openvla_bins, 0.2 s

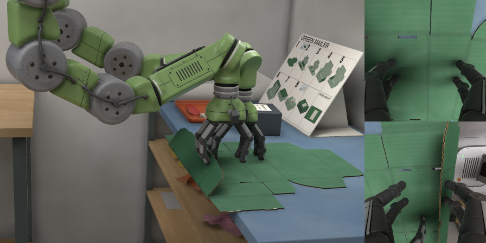R 100 84 1474, -2 96 28, -98 4 -22, 72, tips 19 -43 147, 18 44 147, -18 45 147, -18 -43 147. L 144 86 1626, -5 96 27, 97 -1 22, 112, tips 18 64 146, 18 -64 147, -18 -63 147, -18 65 147. Base. Camera 531, 5 -96 -27

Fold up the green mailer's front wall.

139 142 135 128 128 128 120 128 128 128 128 127 128 128 128 128 128 128 128 128 128 128 128 128 128 218 128 128 128 128 128 128 128 128 128 128 128 128 128 128 128
